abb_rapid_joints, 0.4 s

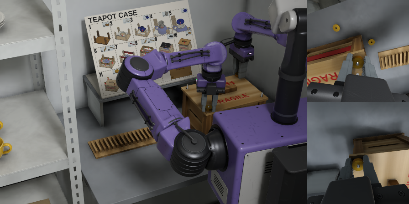R joints 120 -4 7 46 21 -88 113, 662 -181 173, 0 -1 -100, -98 -19 0, 24. L joints 112 21 74 96 -41 -97 -99, 473 22 171, 0 1 -100, 32 95 1, 24. Torso joints 730. Base. Camera -871 628 1133, 80 -24 -54, -28 -96 1
T_ROB_R: MoveAbsJ [120.3,-4.1,6.9,46.2,21.0,-88.0,113.1], vmax, fine, tool0;
T_ROB_R: g_MoveTo 24.3;
T_ROB_L: MoveAbsJ [112.3,21.1,73.8,95.7,-40.6,-97.3,-99.1], vmax, fine, tool0;
T_ROB_L: g_MoveTo 24.3;
Set_torso [729.6];
Set_base [0.0,0.0,0.0];

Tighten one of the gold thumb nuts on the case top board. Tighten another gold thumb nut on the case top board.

T_ROB_R: MoveAbsJ [120.6,-7.4,0.5,46.3,29.3,-88.1,152.2], vmax, fine, tool0;
T_ROB_R: g_MoveTo 0.0;
T_ROB_L: MoveAbsJ [104.7,22.7,82.4,95.4,-43.5,-105.1,-137.1], vmax, fine, tool0;
T_ROB_L: g_MoveTo 0.3;
